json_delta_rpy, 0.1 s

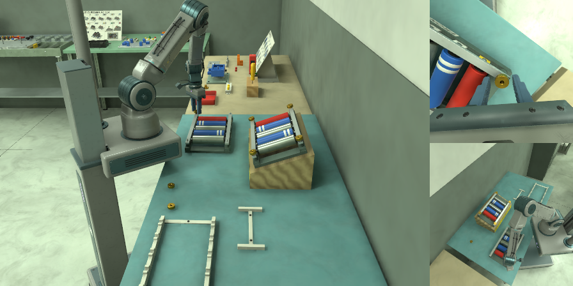R 435 257 920, 0 0 -100, -7 100 0, 40. Base. Camera -359 -1313 1637, 44 77 -46, 86 -51 -3

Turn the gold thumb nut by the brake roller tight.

{"arm": {"position": {"x": -0.2, "y": 0.5, "z": -1.9}}}
